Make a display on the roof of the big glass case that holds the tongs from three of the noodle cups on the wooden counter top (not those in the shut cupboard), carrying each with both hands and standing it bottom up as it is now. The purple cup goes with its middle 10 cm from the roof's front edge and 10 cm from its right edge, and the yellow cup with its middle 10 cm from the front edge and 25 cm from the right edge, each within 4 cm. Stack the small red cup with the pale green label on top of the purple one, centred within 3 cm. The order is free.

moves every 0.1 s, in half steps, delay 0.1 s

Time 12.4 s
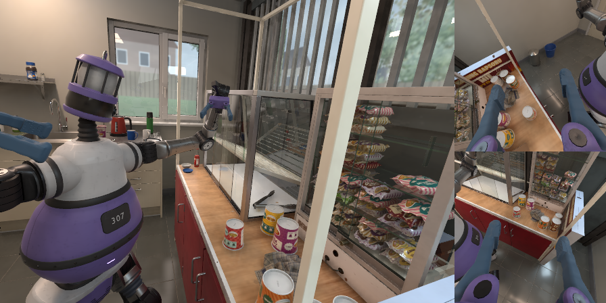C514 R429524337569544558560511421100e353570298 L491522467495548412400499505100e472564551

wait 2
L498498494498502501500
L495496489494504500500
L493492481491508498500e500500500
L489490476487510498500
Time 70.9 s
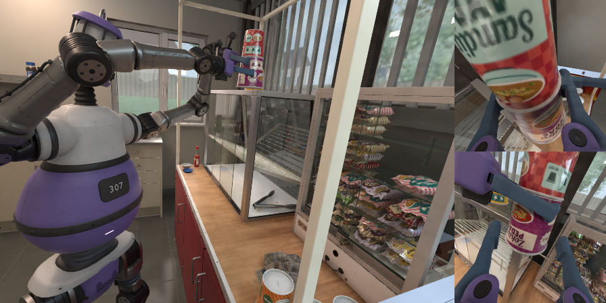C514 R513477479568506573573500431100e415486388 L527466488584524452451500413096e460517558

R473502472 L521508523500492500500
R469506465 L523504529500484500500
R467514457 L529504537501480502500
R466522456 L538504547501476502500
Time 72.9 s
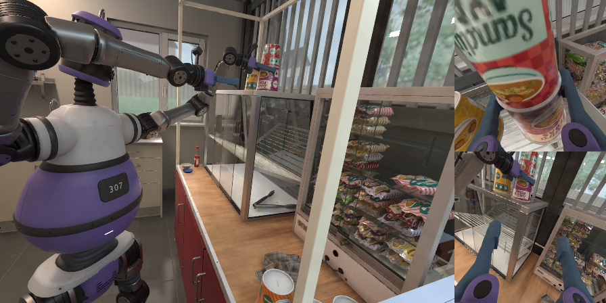C514 R498488458568505573573500432100e406480360 L553467536596524515515500401096e461516558

hold
hold
L501500502
hold
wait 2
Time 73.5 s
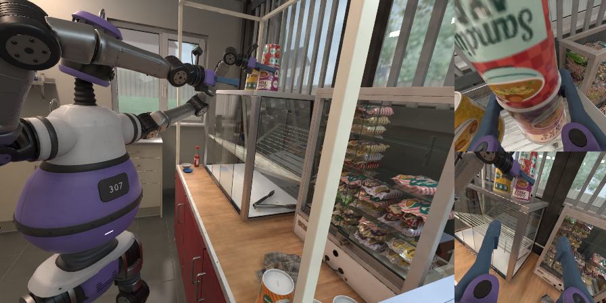C514 R498488458568505573573500432100e406480360 L554467536596524515515500401096e460516558

L501502498500500500514
hold
L502502499
hold
hold
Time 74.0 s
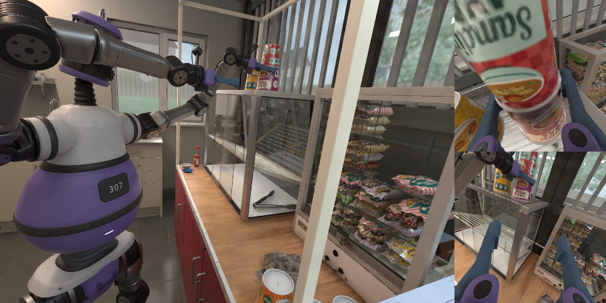C514 R498488458568505573573500432100e406480360 L554467536596524515515500401100e461516558

L491496498
L480494497
L465492495
L452488493
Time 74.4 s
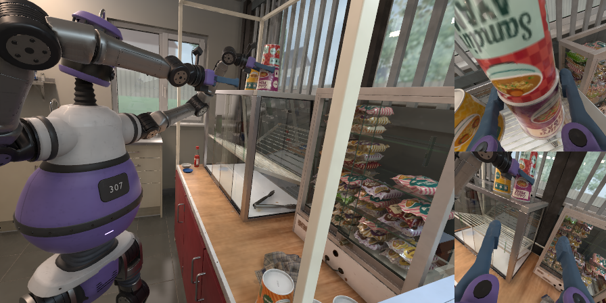C514 R498488458568505573573500432100e406480360 L551466535596524515515500401100e460517558

L435484492
L422480489
L420480488
L423482487
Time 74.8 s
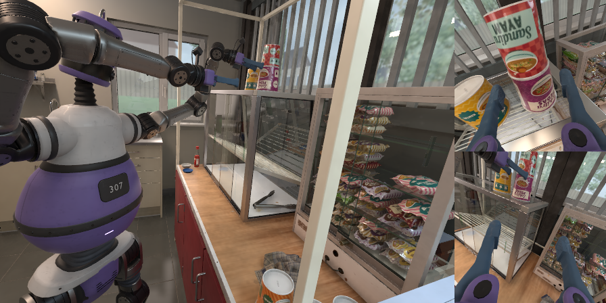C514 R498488458568505573573500432100e406480360 L535462533596523515515500401100e458517560

L435484490
L448486492
L467492495
hold
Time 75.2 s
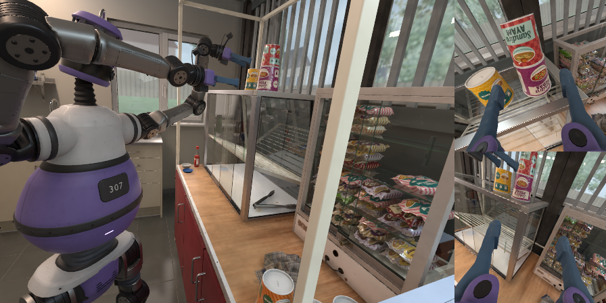C514 R498488458568505573573500432100e406480360 L522459531596523515515500401100e456516561

hold
hold
hold
hold
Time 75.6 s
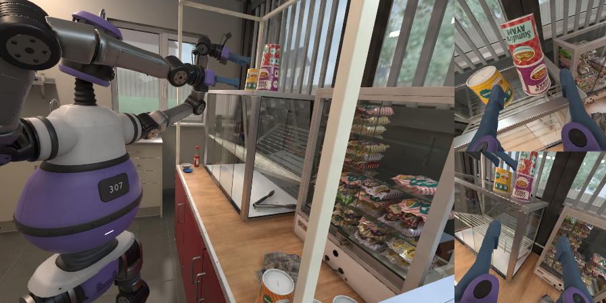C514 R498488458568505573573500432100e406480360 L522459531596524515515500401100e456515561

hold
L500500500
hold
hold
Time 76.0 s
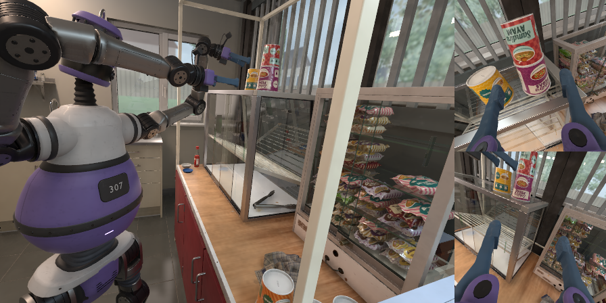C514 R498488458568505573573500432100e406480360 L522459531596524515515500401100e456515561

hold
hold
hold
hold
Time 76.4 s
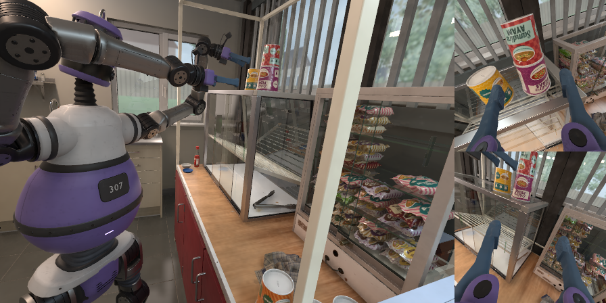C514 R498488458568505573573500432100e406480360 L521459531596524515515500401100e456515561

done
